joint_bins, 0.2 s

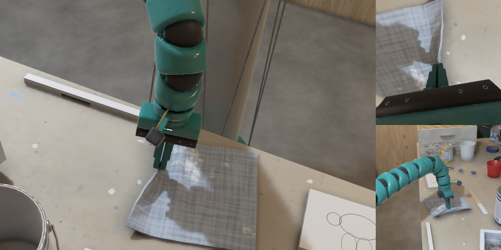R joints 13 32 -30 -2 -3 -28 31, 686 128 47, 13 -7 -99, 28 -95 11, 2. Torso joints 761. Camera 1214 348 745, -66 -22 -72, -39 92 8

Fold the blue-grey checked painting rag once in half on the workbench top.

110 126 134 131 119 124 133 0 124
